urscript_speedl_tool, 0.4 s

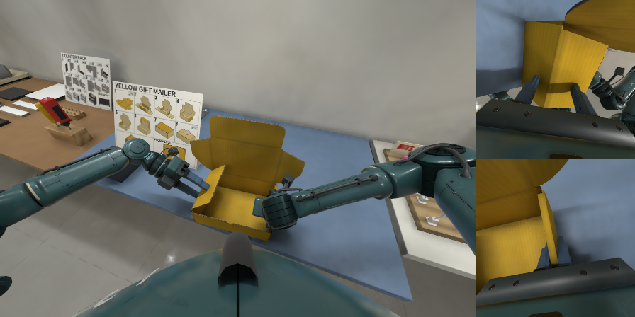R 108 505 267, 11 88 46, 97 0 -24, 9. L -118 444 305, 77 60 -20, 58 -80 -15, 62. Base. Head 0 45. Camera 540, 0 71 71, 100 0 0

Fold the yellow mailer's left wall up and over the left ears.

speedl(in_tool([0.000, 0.000, 0.000, 0.00, 0.00, 0.00]), a=5) # right
rq_move(255) # right
speedl(in_tool([0.001, -0.009, 0.035, 0.99, -0.01, 0.00]), a=5) # left
rq_move(132) # left
set_base([0.000, 0.000, 0.000])
set_head([0.00, 0.00])
